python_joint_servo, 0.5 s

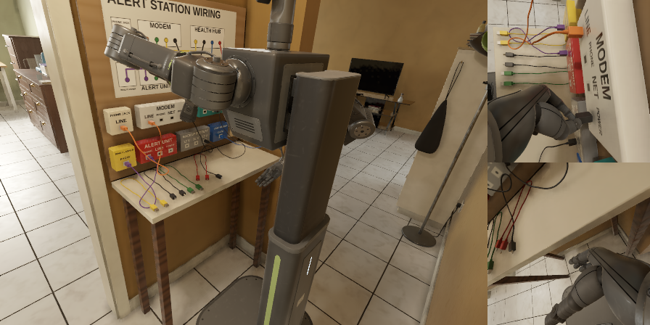R joints -50 43 0 109 97 -33 26, 209 -224 818, -3 95 -33, 70 -21 -68, 81, tips 13 -10 103, 18 89 104, 3 89 105, -11 90 102, -24 88 86. L joints 102 13 -115 105 65 -61 -133, 526 -50 1060, 66 -57 -49, 11 -58 81, 0, tips 20 -32 103, 14 -45 105, 5 -38 53, -8 -36 47, -19 -35 42. Torso joints 829. Base. Camera -368 602 1386, 58 -69 -44, -74 -67 7
right.servo_j([-0.877, 0.744, -0.004, 1.904, 1.691, -0.575, 0.450])
right.gripper.move(0.081)
right.move_thumb(0.013, -0.010, 0.103)
right.move_index(0.018, 0.089, 0.104)
right.move_middle(0.003, 0.089, 0.105)
right.move_ring(-0.011, 0.090, 0.102)
right.move_little(-0.024, 0.088, 0.086)
left.servo_j([1.787, 0.225, -2.016, 1.833, 1.135, -1.068, -2.319])
left.gripper.move(0.000)
left.move_thumb(0.020, -0.032, 0.103)
left.move_index(0.014, -0.045, 0.105)
left.move_middle(0.005, -0.038, 0.053)
left.move_ring(-0.008, -0.036, 0.047)
left.move_little(-0.019, -0.035, 0.042)
torso.move(0.829)
base.move(0.000, 0.000, 0.000)

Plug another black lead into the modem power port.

right.servo_j([-0.878, 0.743, -0.002, 1.904, 1.692, -0.575, 0.447])
left.servo_j([1.790, 0.228, -2.015, 1.859, 1.130, -1.078, -2.299])
left.move_thumb(0.014, -0.037, 0.102)
left.move_index(0.015, -0.038, 0.102)
left.move_middle(0.005, -0.038, 0.055)
left.move_ring(-0.008, -0.035, 0.049)
left.move_little(-0.018, -0.034, 0.044)
